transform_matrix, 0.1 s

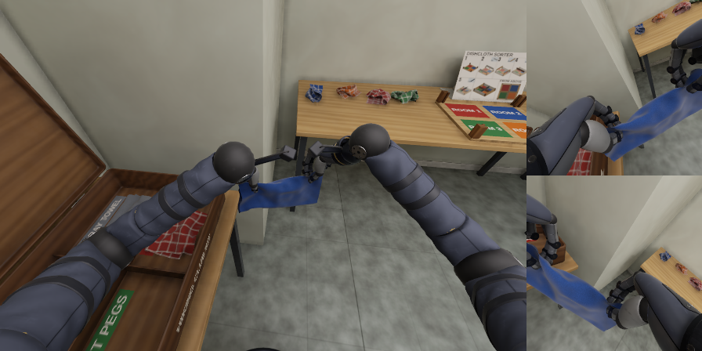R 566 -137 242, -4 15 -99, 96 27 0, 2, tips 16 40 123, 23 56 125, 6 57 124, -10 42 57, -22 41 53. L 528 25 243, 3 -15 -99, -98 -18 0, 2, tips 17 -40 123, 23 -57 125, 7 -57 125, -10 -42 56, -22 -41 51. Base. Head 0 45. Camera 131 -1 686, 71 0 -71, 0 -100 0
right matrix: -0.271 0.962 -0.039 0.566 0.950 0.274 0.152 -0.137 0.157 0.004 -0.988 0.242; gripper: 0.002; thumb: 0.016 0.040 0.123; index: 0.023 0.056 0.125; middle: 0.006 0.057 0.124; ring: -0.010 0.042 0.057; little: -0.022 0.041 0.053
left matrix: 0.176 -0.984 0.028 0.528 -0.972 -0.178 -0.153 0.025 0.155 0.000 -0.988 0.243; gripper: 0.002; thumb: 0.017 -0.040 0.123; index: 0.023 -0.057 0.125; middle: 0.007 -0.057 0.125; ring: -0.010 -0.042 0.056; little: -0.022 -0.041 0.051
base: 0.000 0.000 0.000
head: -0.001 0.787

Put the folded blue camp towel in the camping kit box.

right matrix: -0.271 0.962 -0.039 0.566 0.950 0.274 0.152 -0.136 0.157 0.004 -0.988 0.242; gripper: 0.000; thumb: 0.016 0.043 0.122; index: 0.023 0.055 0.125; middle: 0.006 0.055 0.124; ring: -0.011 0.042 0.057; little: -0.021 0.041 0.053
left matrix: 0.179 -0.984 0.027 0.528 -0.972 -0.181 -0.152 0.025 0.155 0.001 -0.988 0.242; gripper: 0.000; thumb: 0.017 -0.051 0.119; index: 0.022 -0.051 0.123; middle: 0.006 -0.052 0.123; little: -0.021 -0.041 0.051
base: 0.000 0.000 0.098
